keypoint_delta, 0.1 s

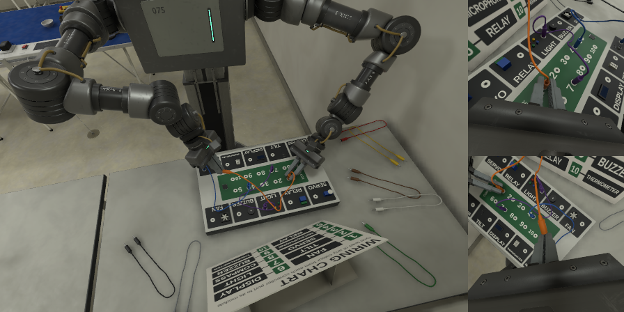R -89 650 402, 38 91 -19, -44 0 -90, 2. L 153 767 439, -59 64 -49, -63 1 77, 11. Base. Camera 831, -5 82 57, 100 6 0

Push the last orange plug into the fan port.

R501501497498499497502499505 L499508499509503493495503510 B500500500
